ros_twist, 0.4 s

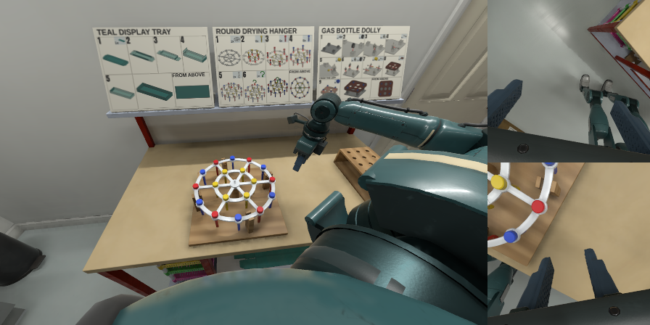R 310 -461 1032, 10 2 -99, 23 -97 1, 39. L 406 398 1162, 0 0 -100, 0 -100 0, 110. Base. Head -37 42. Camera 96 -51 1412, 59 -45 -67, -61 -79 0

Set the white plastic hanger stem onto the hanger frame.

right_twist: {linear: {x: -0.163, y: -0.161, z: 0.005}, angular: {x: -0.01, y: 0.07, z: 0.68}}
right_gripper: {position: 0.039}
left_twist: {linear: {x: 0.000, y: 0.000, z: 0.000}, angular: {x: 0.00, y: 0.00, z: 0.00}}
left_gripper: {position: 0.110}
cmd_vel: {linear: {x: 0.000, y: 0.000}, angular: {z: 0.000}}
head: {pan: 0.00, tilt: 0.00}
